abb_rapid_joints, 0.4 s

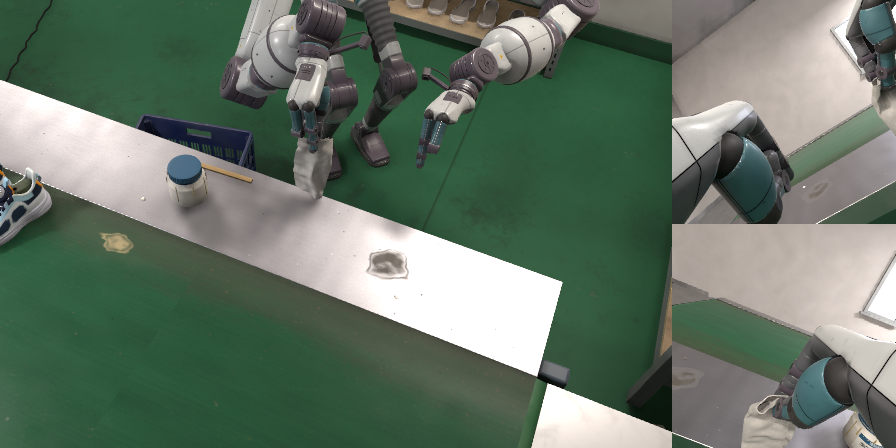R joints 66 32 0 122 2 -103 47, 758 -441 963, 39 -7 -92, 64 -70 32, 0, tips 21 46 154, 26 64 155, 9 56 79. L joints 102 22 -73 96 14 -28 55, 855 -226 928, 50 -52 -69, -48 50 -72, 0, tips 30 -55 100, 26 -59 153, 8 -54 93. Torso joints 302. Camera 1678 -797 1997, -55 25 -80, 37 93 4
T_ROB_R: MoveAbsJ [65.7,32.1,0.2,121.8,1.8,-103.0,47.5], vmax, fine, tool0;
T_ROB_R: g_MoveTo 0.0;
T_ROB_R: Set_thumb [21.5,45.8,154.4];
T_ROB_R: Set_index [26.4,64.5,155.2];
T_ROB_R: Set_middle [8.7,55.8,78.8];
T_ROB_L: MoveAbsJ [102.0,22.0,-73.1,96.3,14.0,-28.4,54.9], vmax, fine, tool0;
T_ROB_L: g_MoveTo 0.0;
T_ROB_L: Set_thumb [30.0,-54.6,99.8];
T_ROB_L: Set_index [25.9,-59.1,153.4];
T_ROB_L: Set_middle [8.4,-54.0,93.3];
Set_torso [301.6];

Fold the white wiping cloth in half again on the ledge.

T_ROB_R: MoveAbsJ [64.2,31.9,1.3,119.0,2.1,-98.9,47.6], vmax, fine, tool0;
T_ROB_R: Set_thumb [22.9,62.0,149.5];
T_ROB_R: Set_index [28.1,48.8,149.5];
T_ROB_R: Set_middle [8.7,55.8,79.0];
T_ROB_L: Set_thumb [30.2,-54.9,100.4];
T_ROB_L: Set_index [25.9,-58.2,153.4];
T_ROB_L: Set_middle [9.2,-54.8,93.1];
